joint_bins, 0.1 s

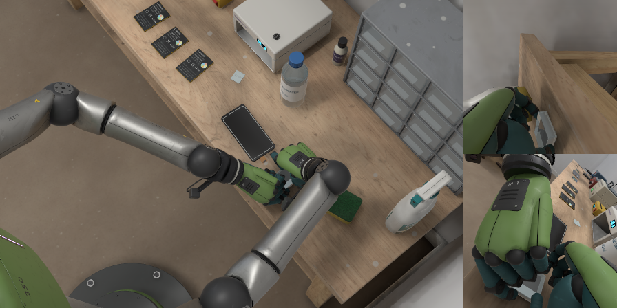R joints 55 3 -29 35 62 -80 -83, 651 -63 819, 0 0 -100, -3 100 0, 18, tips 17 24 106, 17 70 108, 6 43 74, -10 40 66, -21 39 60. L joints 53 18 -82 78 30 -26 -28, 620 -62 813, 71 -1 -70, 1 100 0, 24, tips 15 -20 124, 16 -74 125, 6 -45 63, -10 -42 56, -22 -42 51. Camera 342 -357 2104, 17 31 -94, 79 -61 -6

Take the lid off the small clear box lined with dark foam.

128 127 128 125 128 130 126 47 128 128 128 128 128 128 128 128 128 128 128 128 128 128 128 128 128 128 127 128 129 128 24 128 128 128 128 128 128 128 128 128 128 128 128 128 128 128
